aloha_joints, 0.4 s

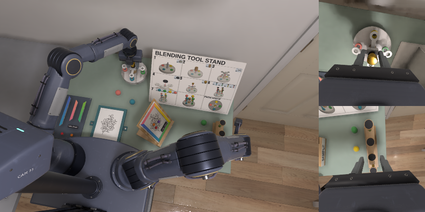R joints 51 8 -15 115 14 34 -79, 248 -524 135, 25 0 -97, 0 -100 0, 48. L joints -23 72 -2 52 -18 65 35, 596 -32 80, 0 0 -100, 6 -100 0, 40. Torso joints 542. Base. Camera -9 -276 1105, 36 6 -93, 17 -99 0
[-0.408, 1.252, -0.037, 0.915, -0.314, 1.134, 0.613, 0.37, 0.898, 0.142, -0.265, 2.006, 0.246, 0.587, -1.373, 0.44, 0.542, 0.000, 0.000, 0.000]

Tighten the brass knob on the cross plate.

[-0.414, 1.238, -0.036, 0.912, -0.312, 1.151, 0.612, 0.37, 0.898, 0.143, -0.265, 2.006, 0.246, 0.587, -1.374, 0.44, 0.542, 0.000, 0.000, 0.000]
